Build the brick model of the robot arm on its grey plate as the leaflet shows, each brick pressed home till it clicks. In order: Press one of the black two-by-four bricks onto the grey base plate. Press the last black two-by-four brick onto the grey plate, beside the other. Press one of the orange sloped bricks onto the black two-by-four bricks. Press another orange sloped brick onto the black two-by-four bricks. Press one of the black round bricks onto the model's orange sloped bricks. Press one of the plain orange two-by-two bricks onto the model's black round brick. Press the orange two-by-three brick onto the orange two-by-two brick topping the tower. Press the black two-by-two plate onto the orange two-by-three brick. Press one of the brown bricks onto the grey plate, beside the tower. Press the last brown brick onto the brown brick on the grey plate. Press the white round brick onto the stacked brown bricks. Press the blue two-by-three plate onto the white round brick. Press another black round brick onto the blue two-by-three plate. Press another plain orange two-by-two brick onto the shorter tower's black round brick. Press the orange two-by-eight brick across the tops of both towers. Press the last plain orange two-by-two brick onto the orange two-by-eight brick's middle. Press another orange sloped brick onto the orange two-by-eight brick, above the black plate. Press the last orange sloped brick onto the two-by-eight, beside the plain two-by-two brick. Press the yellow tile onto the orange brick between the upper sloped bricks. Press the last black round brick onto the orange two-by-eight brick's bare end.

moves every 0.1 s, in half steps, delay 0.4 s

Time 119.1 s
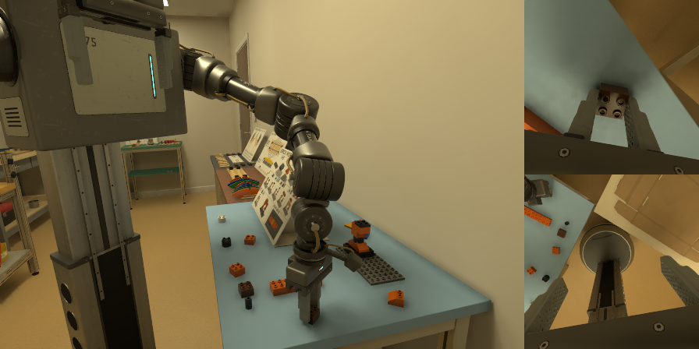C513 R455491352500600500447500415110e411400310 L522608378500600500437500422031e521506430

L557450546500518500500
L581476565500528500500
L590498576500534500500
L592502582500538500500
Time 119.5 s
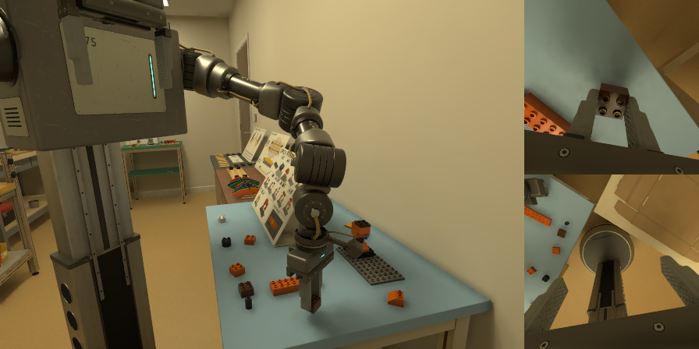C513 R455491352500600500447500415110e411400310 L524599379500600500436500423031e524502432

L589504584500542500500
L588500582500542500500e523476553
L590498578502540499500e516476540
L593498572502538499500e510482527
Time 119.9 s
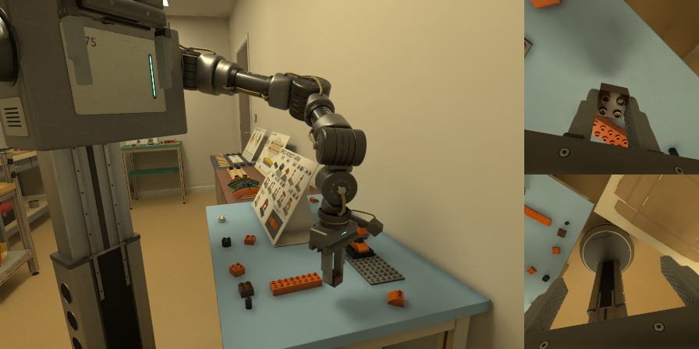C513 R455491352500600500447500415110e411400310 L539595392500600500422500437031e532495442

L592500560500534500500e504492512
L581502545500526500500
L562502532499516498500
L538502519500510497500
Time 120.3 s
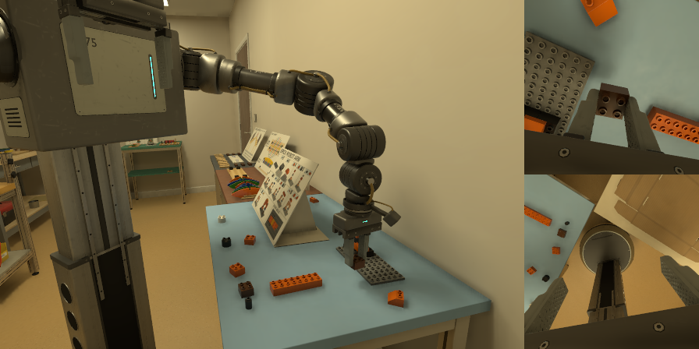C513 R455491352500600500447500415110e411400310 L555595406500600500409500459031e536491453

L517502510
L504500502
hold
hold
